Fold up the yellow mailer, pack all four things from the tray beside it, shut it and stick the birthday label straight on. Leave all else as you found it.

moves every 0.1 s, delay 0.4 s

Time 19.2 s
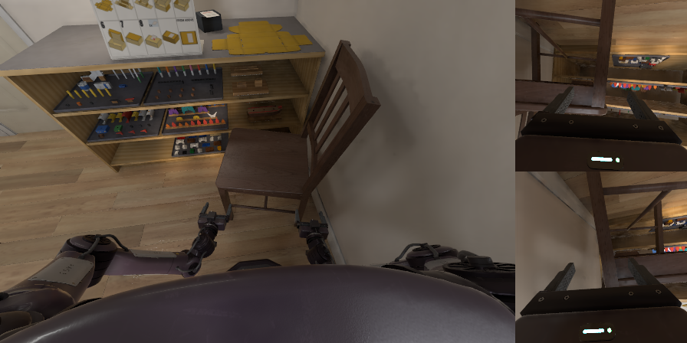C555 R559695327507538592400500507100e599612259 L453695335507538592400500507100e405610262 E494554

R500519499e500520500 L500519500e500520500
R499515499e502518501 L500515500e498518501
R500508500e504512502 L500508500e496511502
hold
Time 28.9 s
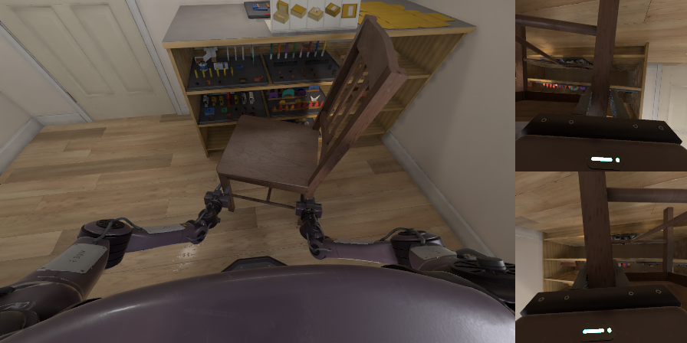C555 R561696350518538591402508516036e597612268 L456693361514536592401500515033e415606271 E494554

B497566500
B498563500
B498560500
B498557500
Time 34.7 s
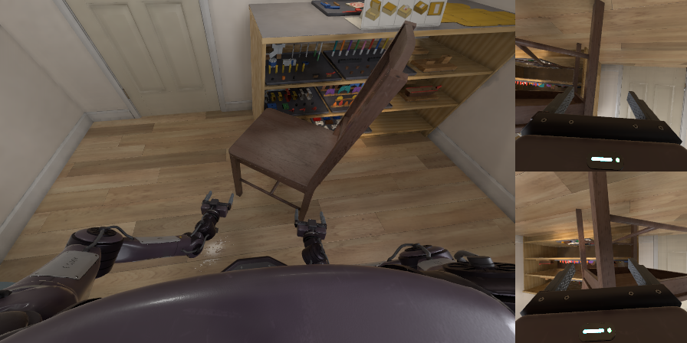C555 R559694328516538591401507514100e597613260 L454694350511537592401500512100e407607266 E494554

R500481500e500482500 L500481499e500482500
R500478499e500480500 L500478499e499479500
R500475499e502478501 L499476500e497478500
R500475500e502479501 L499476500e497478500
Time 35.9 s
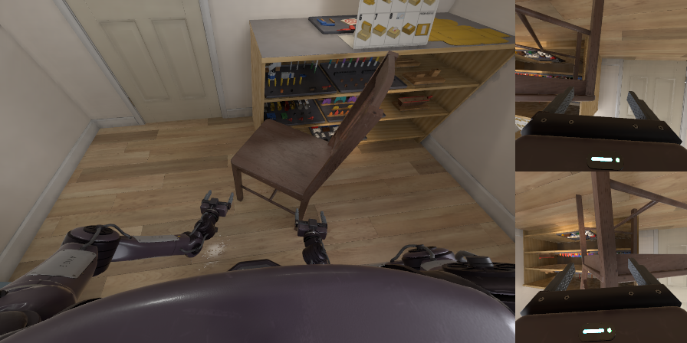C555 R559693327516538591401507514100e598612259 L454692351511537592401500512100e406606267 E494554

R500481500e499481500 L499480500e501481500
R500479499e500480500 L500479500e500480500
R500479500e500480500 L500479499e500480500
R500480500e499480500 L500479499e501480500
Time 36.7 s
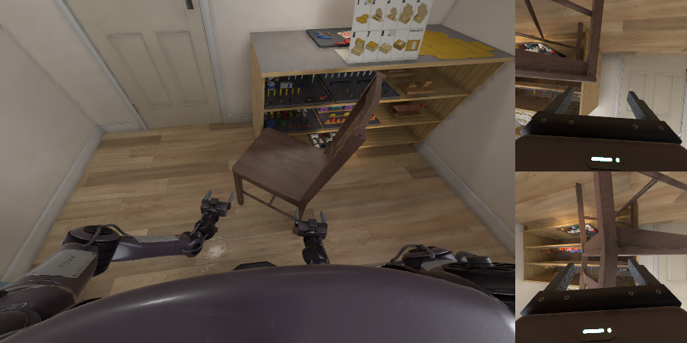C555 R559693327516538591401507514100e598612259 L454692351511537592401500512100e406606267 E494554

R500478499e500480500 L500478499e500479500
R500479499e499480500 L500480500e501480500
R500479499e500480501 L500479500e500480500
R500479500e500480501 L500478499e499480500
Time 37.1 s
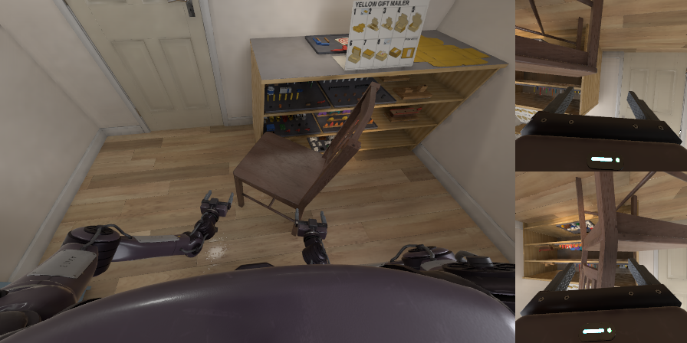C555 R559693327516538591401507514100e598611259 L454692350511537592401500512100e406605267 E494554

R500480500e499481500 L500479499e500480501
R500480499e499481500 L500481499e501481501
R500481499e499481500 L500481500e501481500
R500480500e499480500 L500480500e500480500
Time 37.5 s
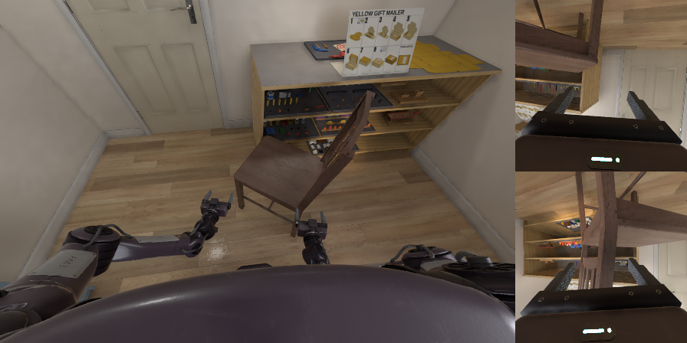C555 R559693327516538591401507514100e598612259 L454692351511537592401500512100e406606267 E494554

R499478499e500480501 L500479499e500479500
R499480499e499480501 L500480499e501480500
R500479500e499480500 L499479499e500480500
R500479500e500480500 L500479499e500480500
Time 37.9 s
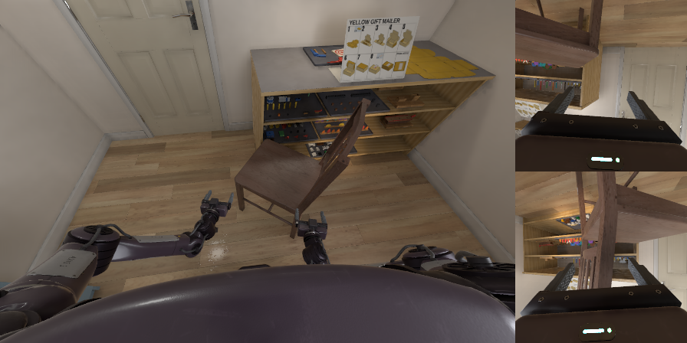C555 R559693327516538591401507514100e598612258 L454692350511537592401500512100e406606267 E494554

R500480499e500480500 L500479500e500480500
R500480499e499480500 L500479500e501480500
R500478499e500479501 L500478499e500479500
R500479499e499480501 L500480499e501480500
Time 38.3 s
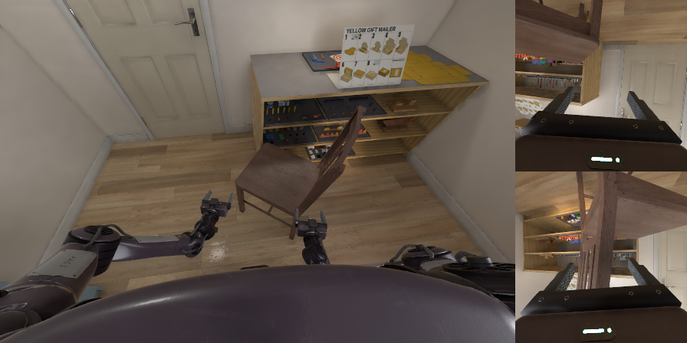C555 R559693327516538591401507514100e598611258 L454692350511537592401500512100e406605267 E494554

R500479499e499480500 L500480499e501480501
R500479499e499480500 L500479499e501480501
R500480500e499480500 L500479500e501480500
R500482500e498481500 L500482499e502481500
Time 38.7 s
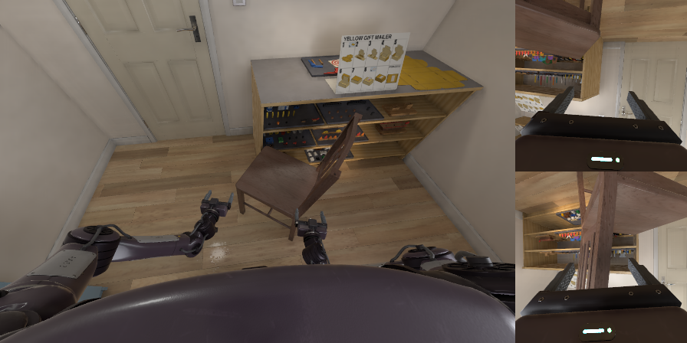C555 R559693327516538591401507514100e598611259 L454692350511537592401500512100e406605267 E494554

R500485499e496483500 L500485499e504483500
R500488499e497487501 L500488499e503487500
R500491499e499491501 L500491499e501491500
R500494499e500495500 L500494499e500495500
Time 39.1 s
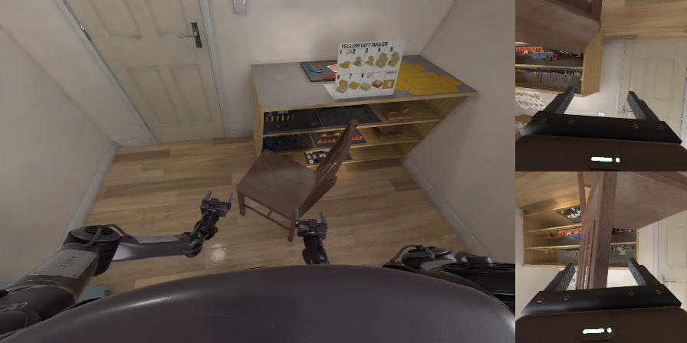C555 R559693327516538591401507514100e597612258 L454693351511537592401500512100e406605267 E494554

hold
hold
E499499
E487489
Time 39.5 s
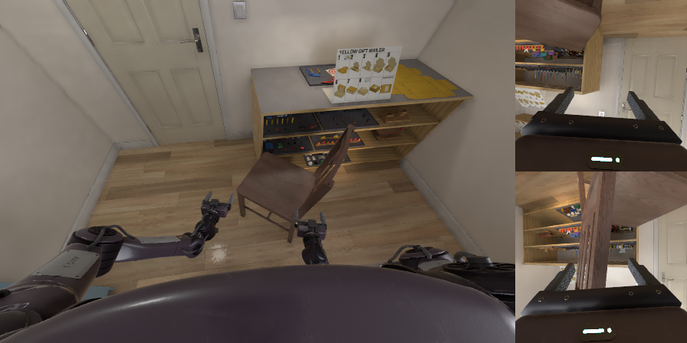C555 R559695327516538591401507514100e596613258 L454694350511537592401500512100e407607267 E494554

E461466
E432440
E413423
E415424
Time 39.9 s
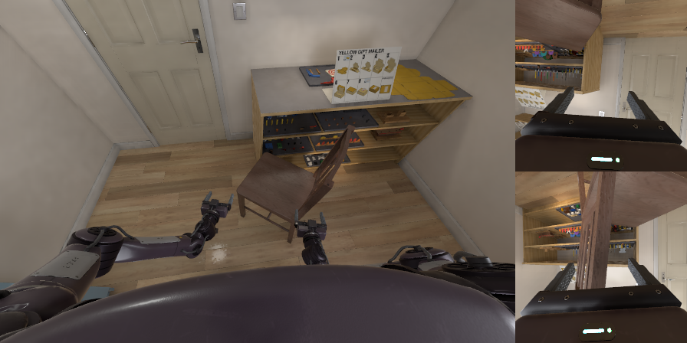C555 R558695328515538591401507513100e596613259 L453694350510537592401500510100e407607265 E494554

E438445
hold
hold
hold
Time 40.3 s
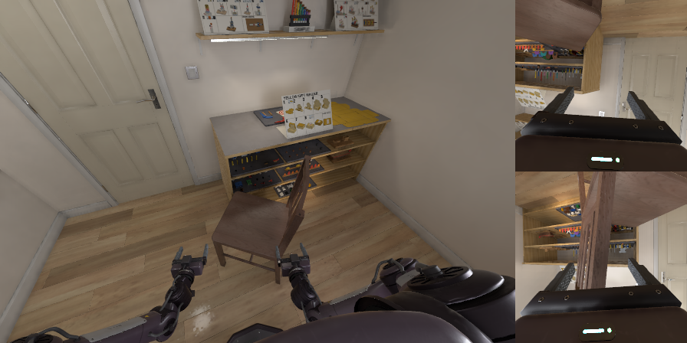C541 R529700338490538592401507486100e585618282 L422699330484537592401500483100e401612237 E478540

hold
hold
hold
R492485493499495500460e512493503 L499485495497500499460
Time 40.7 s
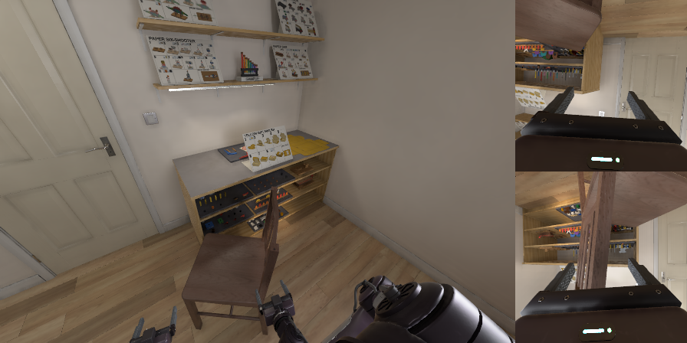C532 R511703340475538589405507470100e575622294 L407702316470537588405500468100e401615220 E469532

R483471487497489500500e522484508 L497471491494501498460
R480465485497487501500e521478513 L497465488492501498460
R480466485497487501500 L498465487492501497500
R481467485497487501500 L497465489493501497460
R481467484497487501500 L497466490493501498460
R481467483497487501500 L498466489493502498461e482469481
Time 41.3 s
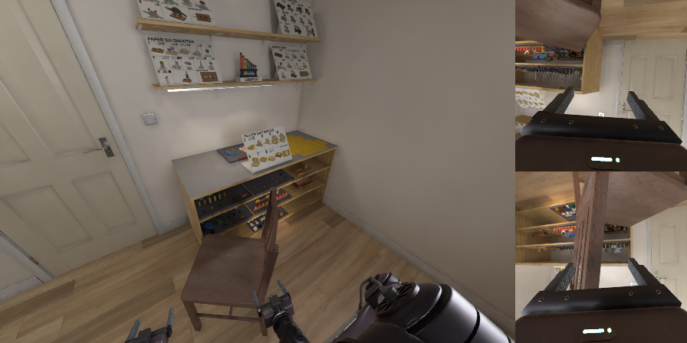C532 R507695337466541585409506460100e582615297 L406694313471543586405500468100e390606215 E468532

R480467486497487501488 L498467487493502497460
R481467495497489500500 L499467485493501498460
R483467503497490498500 L501468484493501498471
R484467506496491496500 L502470483494501498500
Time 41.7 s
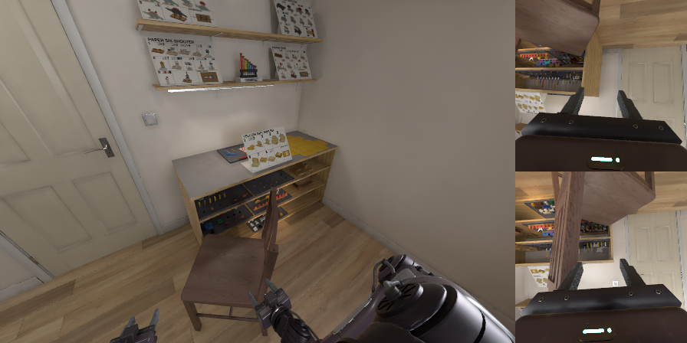C532 R499682331452544576417503445062e588608302 L405681309473552581405500469058e383596208 E468532

R485468506496491496500 L502470483494501498500
R484467505497490496500 L501470484494502498500
R483466505497490496500 L501470485493502498500
R483465506496491496500 L501469485493501498500
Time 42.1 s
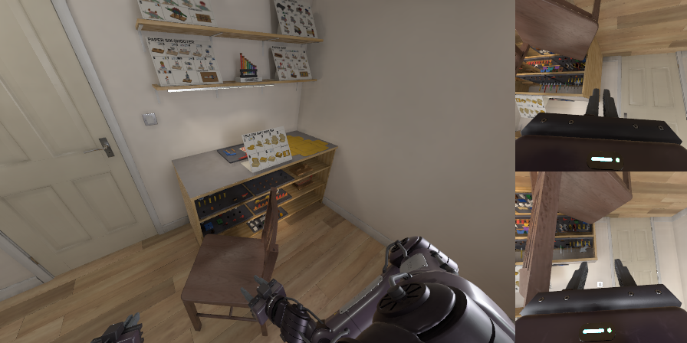C532 R490666329439549563429501430050e595593307 L405665302477562575404500471000e377581194 E468532

R484466506496491496500 L501469484494501498500
R485468506496491496500 L502469483494501498500
R486471505497491496500 L502472484494501498500
R492483503498494497500 L501483490496500499500
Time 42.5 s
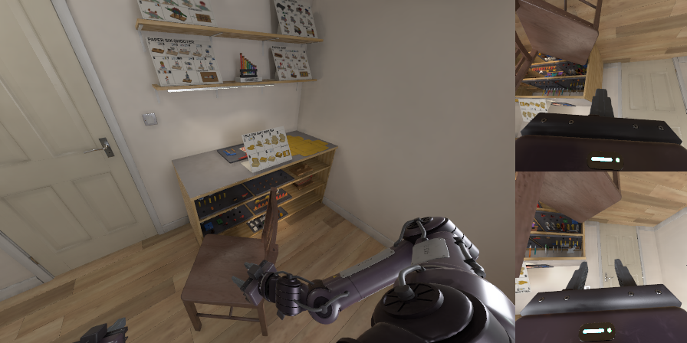C532 R482651332435556551439502421050e599581310 L405652295481570569404500474000e377572185 E468532

R498495500 L500495497498500500500
L501500500
hold
hold
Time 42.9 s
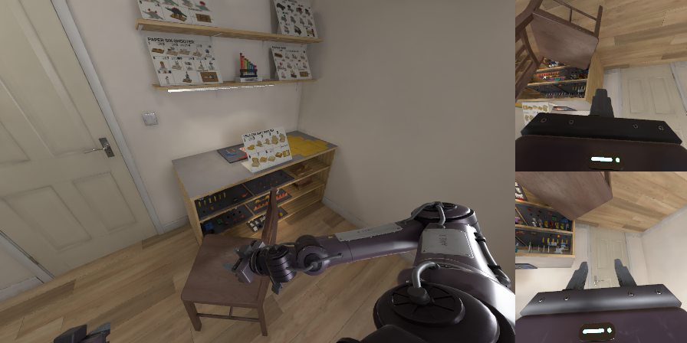C532 R476638335432561540450501414050e598575312 L406639288484576563403500475000e378567180 E468532

hold
R501500498
R502500498
hold
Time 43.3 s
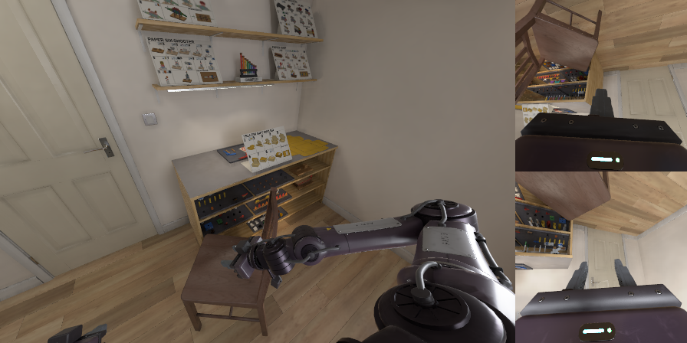C532 R476638335432562539451501413050e598575312 L406639288484577562403500475000e378567180 E468532

hold
hold
R500498499e498496503 L501497499e499495503
R500492499e498491503 L501492499e499489503
R500484500e499485501 L500484499e500485502
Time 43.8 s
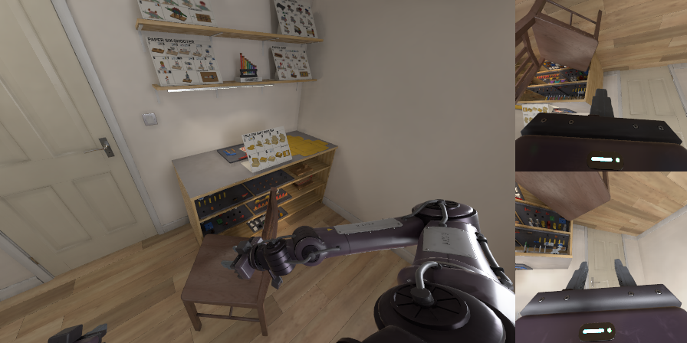C532 R476638334432562539451501413050e599575312 L406639288484577562403500475000e378567181 E468532

R501479499e500481500 L500478499e500481501
R501473499e500477500 L501473499e500477501
R501472499e500477501 L501473499e499477502
R501478499e499481501 L500479499e499480502
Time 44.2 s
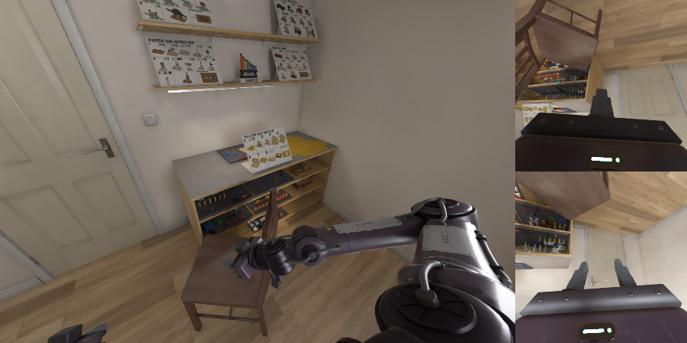C532 R476638334432562539451501413050e598575312 L406639288484576562403500475000e378567181 E468532

R500484499e499484501 L500484499e500483501
R500481499e499482501 L500481499e500481501
R501479499e499480501 L500479499e500480501
R501480499e499481501 L501480499e500481502
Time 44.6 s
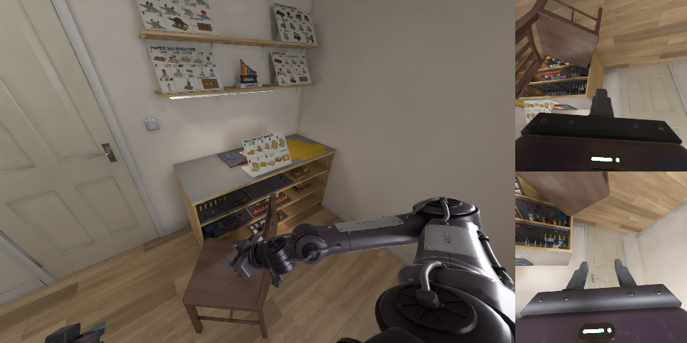C532 R476636334432562539451501413050e599574312 L406637288484576562403500475000e377567181 E468532

R501482499e499482501 L501482499e500481502
R500486499e498484501 L501486499e500482502
Re498491502
hold
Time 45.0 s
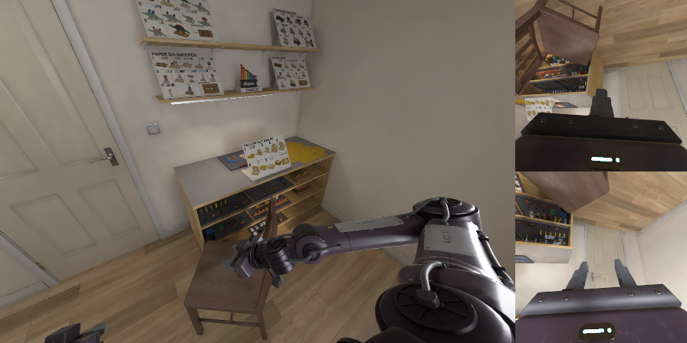C532 R476636334432562539451501413050e599574312 L406637288484577562403500475000e378566181 E468532

hold
R501498499
hold
hold
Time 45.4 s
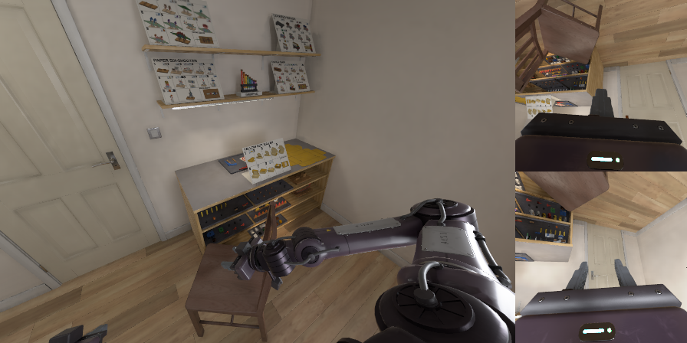C532 R476639334432562539451501413050e598574312 L406640288484577562403500475000e378567181 E468532

B501497500
L500499499 B502491501
B503484501
B505476501
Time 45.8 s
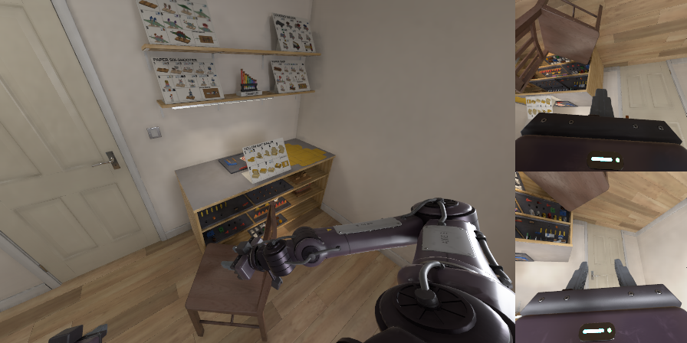C532 R476638334432562539451501413050e598574312 L406639288484577562403500475000e378567181 E468532

B507469500
B508464501
B509459501
B510453502
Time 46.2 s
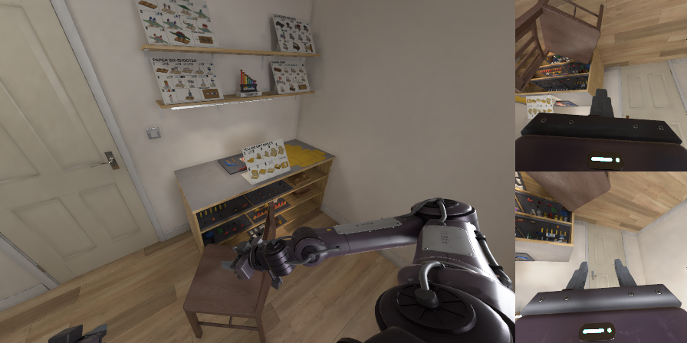C532 R476638335432562539451501413050e599574312 L406640288484576563403500475000e378567181 E469532

L501499499 B511448502
B512445502
B513442501
B513439501
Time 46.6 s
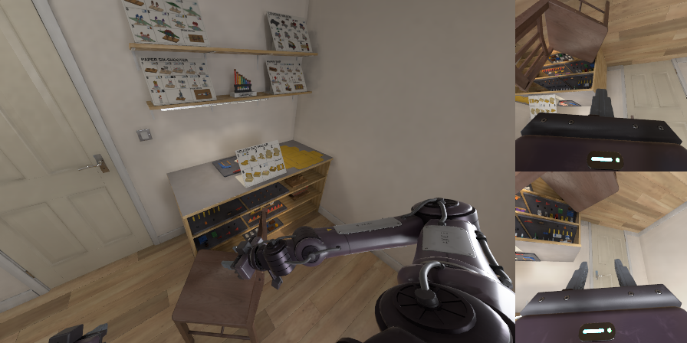C532 R476638334432562539451501413050e599574313 L406639288484576562403500475000e378567181 E468532

B514436502
B514436502
B514436502
B514437502
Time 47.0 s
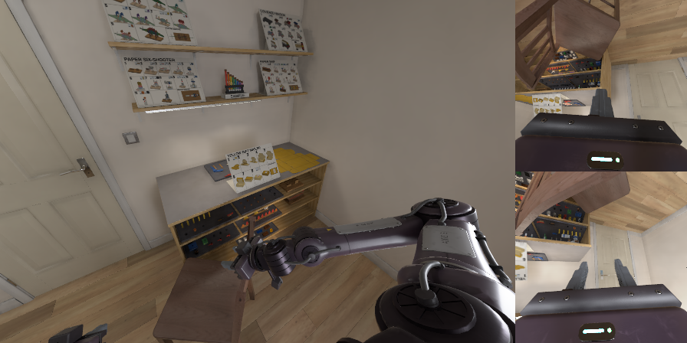C532 R476638334432562539451501413050e596574310 L406639288484576562403500475000e375567179 E468532

B514438502
B513440502
B512443502
B512447502
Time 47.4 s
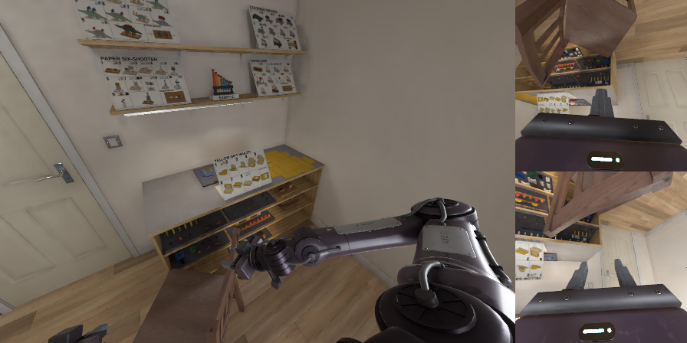C532 R476638334432562539451501413050e598574312 L406639288484577562403500475000e377567181 E468532

B511451501
B510456501
B508461501
B507468501
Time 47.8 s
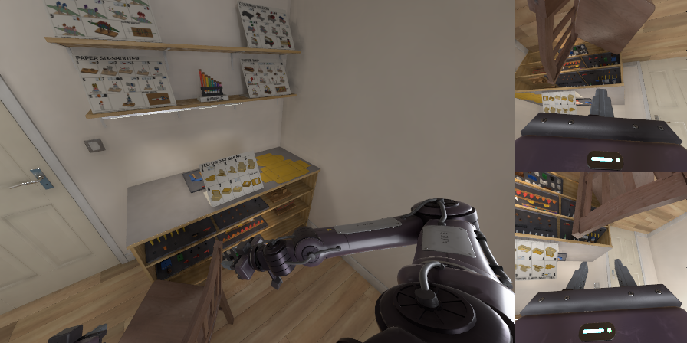C532 R476638334432562539451500413050e598574312 L406639288484577562403500475000e377567180 E468532

B506474501
B504481501
B502487501
hold
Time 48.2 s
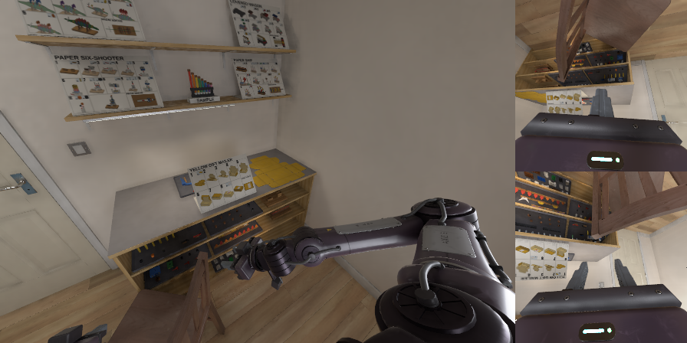C532 R476638334432562539451500413050e596574310 L406639288484577562403500475000e376567179 E468532

B503497500
B507494500
B513489500
B518483500
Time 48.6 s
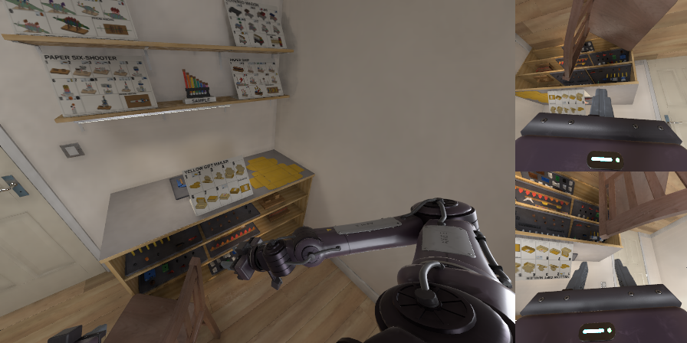C532 R475638334432562539451500413050e597574312 L406639288484577562403500475000e377567180 E468532

B524478501
B529473501
B534470501
B538466502
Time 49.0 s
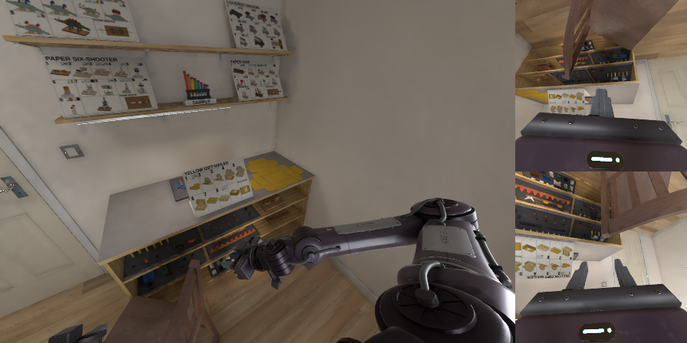C532 R476638335432562539451501413050e599575314 L406639289484576563403500475000e378567183 E469532

B541463502
B544459502
B547457502
B549455502
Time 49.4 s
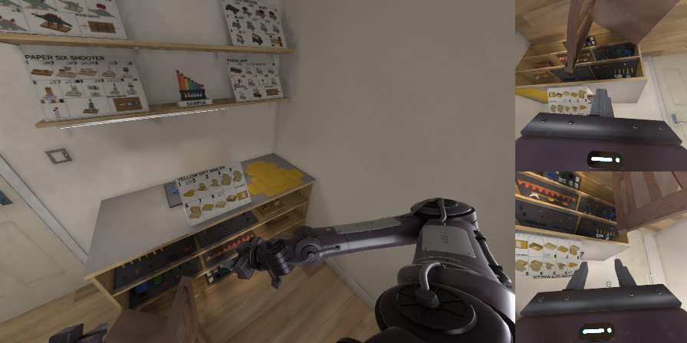C532 R476638335432562539451501413050e598574310 L406639289484576562403500475000e377567179 E468532

B551454501
B552453502
B552453502
B552453502
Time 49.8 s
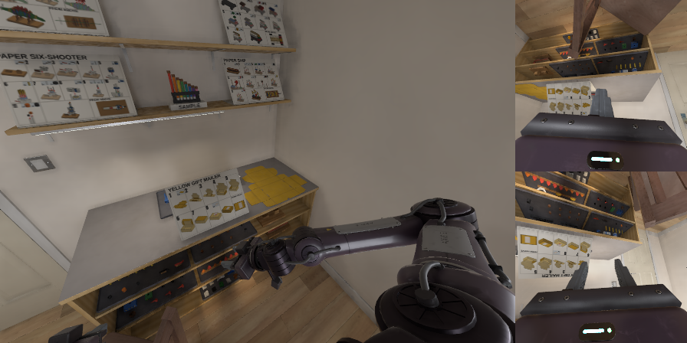C532 R476638334432562539451501413050e598574313 L406639288484576562403500475000e378567181 E468532

B551454502
B549456502
B547458502
B544460501
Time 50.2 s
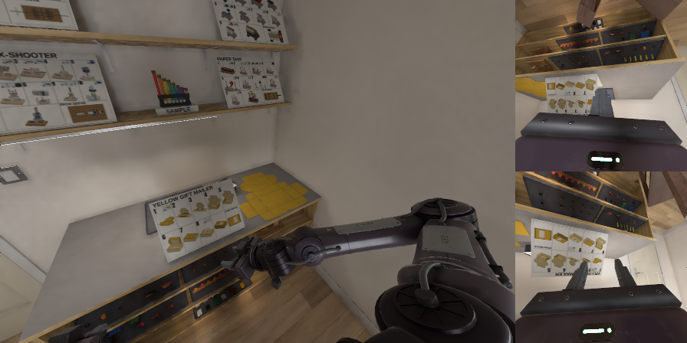C532 R476638334432562539451501413050e598574308 L406639288484577562403500475000e377567177 E468532

B540463501
B536467501
B533470502
B528474501
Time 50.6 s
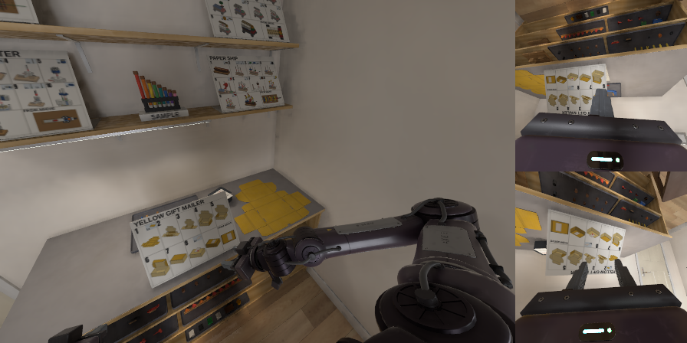C532 R476638334432562539451500413050e598574308 L406639288484577562403500475000e377567177 E468532

B523479501
B518485501
B512490501
B506494500
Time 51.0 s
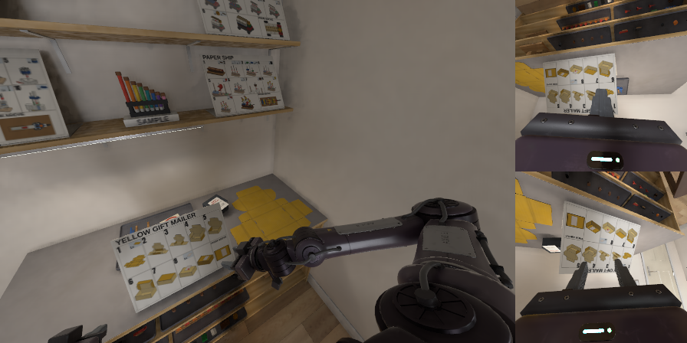C532 R476638334432562539451500413050e598574309 L406639288484577562403500475000e377567178 E468532

B503498500
B508501500
B516501500
B526501500
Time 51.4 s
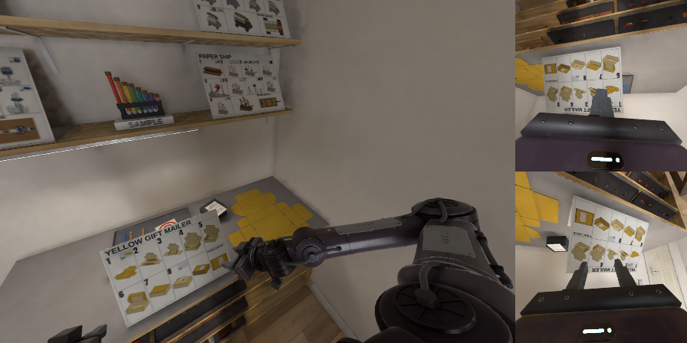C532 R476638333432562539451500413050e599574311 L406639287484577562403500475000e378567179 E468532

B533501500
B540502500
B544502500
B548502500
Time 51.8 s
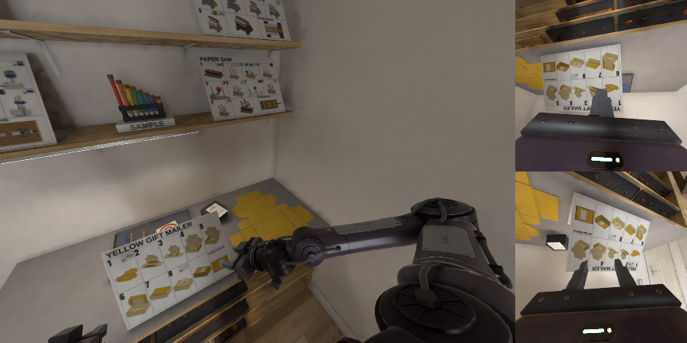C532 R475638335432562539451501413050e597575315 L405639289484576563403500475000e376567184 E468532

B549502500
B549502500
B547502500
B544502500
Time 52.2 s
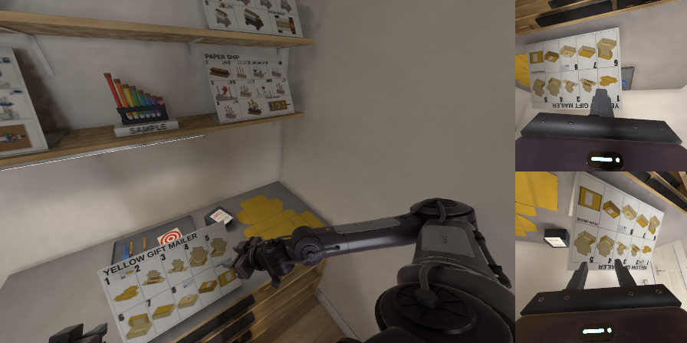C532 R476638334432562539451501413050e598574312 L406639288484577562403500475000e378567181 E468532

B540502500
B534501500
B527501500
B518501500
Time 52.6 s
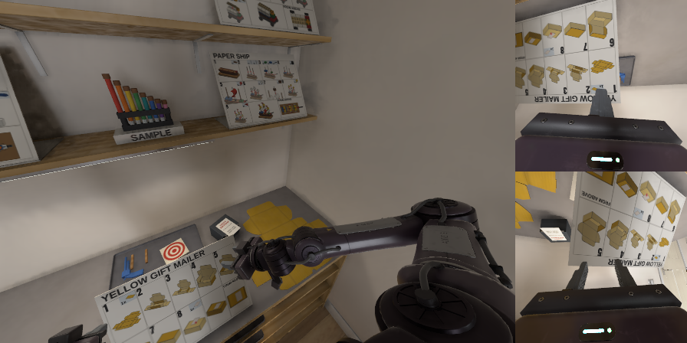C532 R476638334432562539451501413050e599574312 L406639288484577562403500475000e378567180 E468532

B509500500
hold
hold
hold
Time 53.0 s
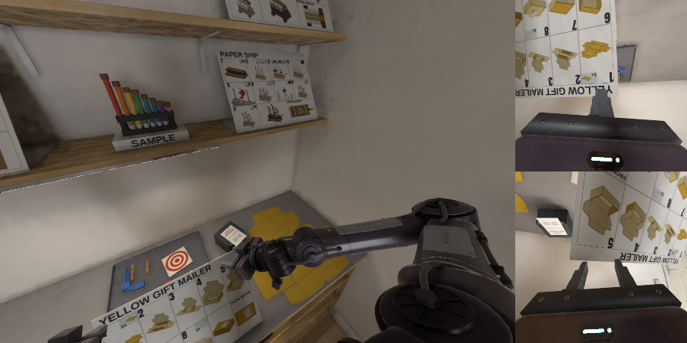C532 R476638333432562539451500413050e599574311 L407639287484577562403500475000e379567179 E469532

hold
hold
hold
hold
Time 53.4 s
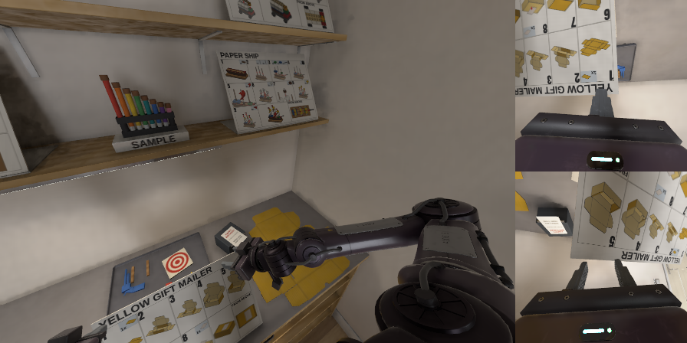C532 R476638334432562539451501413050e598574313 L406639288484576563403500475000e377567181 E468532

hold
hold
hold
E508508
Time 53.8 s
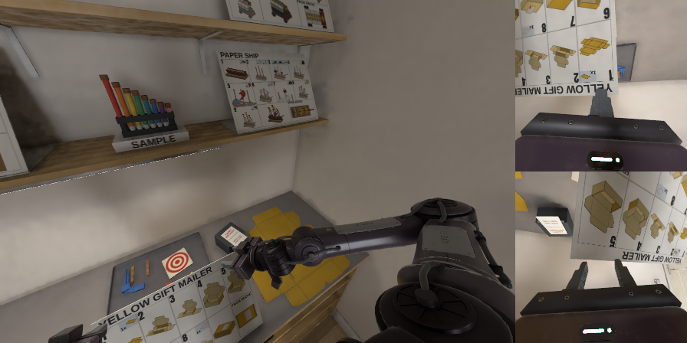C532 R476638334432562539451501413050e599574312 L406639288484577562403500475000e378567181 E468532

E531531
E560560
E580580
E579579
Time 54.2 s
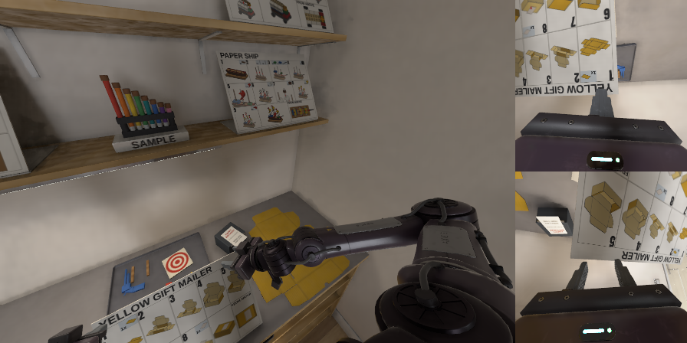C532 R476638334432562539450501413050e598574312 L406639288484576562403500475000e377567181 E469532

E556556
hold
hold
hold
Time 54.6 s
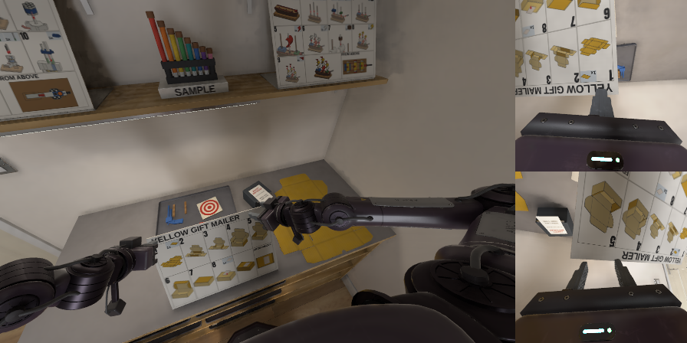C549 R508632338446562557428501431050e619568282 L428633314503577564400500504000e369560220 E485548

hold
hold
hold
R510498498498495503500 L492497498
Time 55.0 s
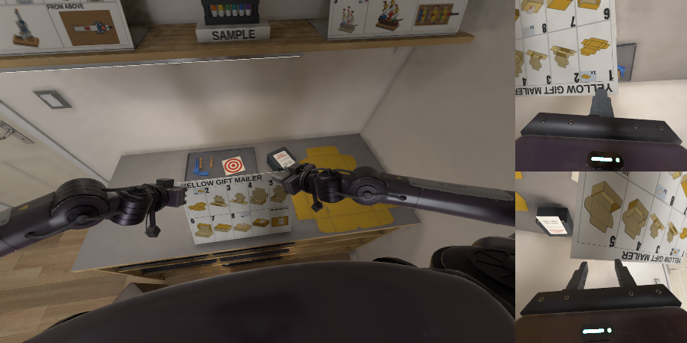C555 R519630338452562562421501439050e623566271 L437631323509577564401500514000e369558234 E491554

R521497497497490507500 L483496497
R526496495497488508500 L479495495
R525496494496488508500 L479496495
R524496496496488508500 L480496497
R524496497496488509500 L479496498
R524497496496488509500 L479495497
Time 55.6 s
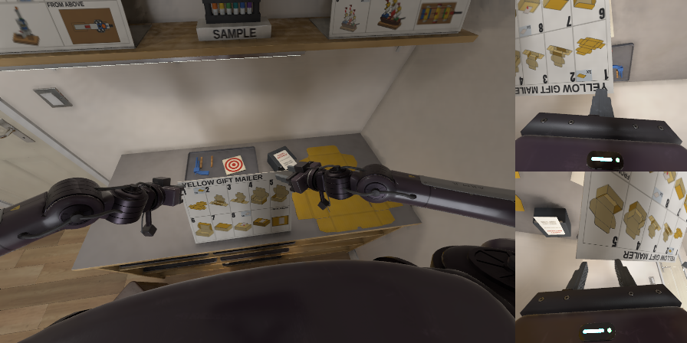C555 R523629338445561557426495433050e626561265 L433630322509577564401500514000e369557230 E491554

R524497495496489508500 L480495496
R524496495496489508500 L481495495
R523498496497488508500 L481495496
R512510496497488508500 L480496497
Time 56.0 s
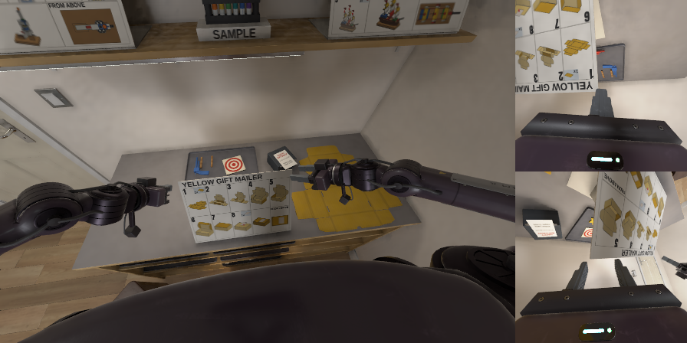C555 R535628336427555540442481421050e629552256 L423628321509577564401500514000e369555219 E491554

R500524496496488508500 L480497498
R495530496496488508500 L480497499
R495529497496488508500 L479497499
R495529496496489508500 L480496498
